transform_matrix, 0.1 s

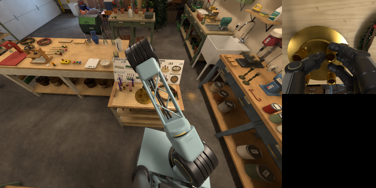R 673 293 82, 0 0 -100, 9 -100 0, 23, tips 0 -20 175, 30 7 174, 0 26 180, -30 7 174. Camera 9 221 964, 55 13 -83, 23 -97 0
matrix: 0.996 0.090 -0.004 0.673 0.090 -0.996 0.000 0.293 -0.004 -0.001 -1.000 0.082; gripper: 0.023; thumb: 0.000 -0.020 0.175; index: 0.030 0.007 0.174; middle: 0.000 0.026 0.180; ring: -0.030 0.007 0.174

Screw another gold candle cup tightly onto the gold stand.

matrix: 0.944 -0.331 -0.003 0.675 -0.331 -0.944 0.001 0.293 -0.003 0.000 -1.000 0.081; gripper: 0.007; thumb: 0.000 -0.004 0.169; index: 0.030 0.008 0.174; middle: 0.000 0.004 0.173
